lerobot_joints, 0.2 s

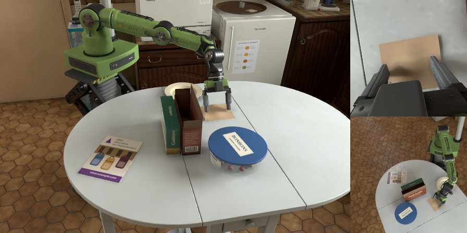R joints -22 93 4 21 41 46 30, 622 97 18, 32 -31 -90, -69 -72 0, 89. Torso joints 199. Camera 1062 -866 690, -47 68 -57, 82 57 0
{"j1.pos": -21.5, "j2.pos": 92.5, "j3.pos": 3.6, "j4.pos": 21.1, "j5.pos": 41.3, "j6.pos": 46.3, "j7.pos": 29.7, "grip.pos": 95, "t1.pos": 199.1}

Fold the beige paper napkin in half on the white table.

{"j1.pos": -21.5, "j2.pos": 93.1, "j3.pos": 3.0, "j4.pos": 20.8, "j5.pos": 40.5, "j6.pos": 46.5, "j7.pos": 30.4, "grip.pos": 84, "t1.pos": 198.9}
